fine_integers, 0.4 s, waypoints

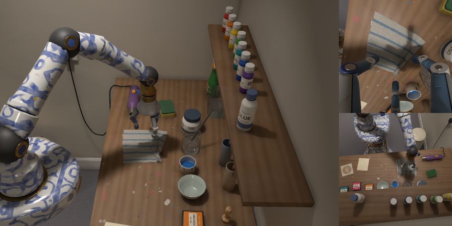R 452 341 872, 1 0 -100, 100 -7 1, 79, tips 0 -48 147, 41 23 147, -41 24 147. Camera 485 -708 1865, 3 75 -66, 100 -1 4
45202,34056,87164,22891,21406,53,7925,0,-4843,14694,4093,2344,14662,-4097,2360,14655

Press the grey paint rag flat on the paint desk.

45695,29701,83915,20169,23204,1102,4254,0,-2806,14698,2344,1364,14682,-2325,1343,14674
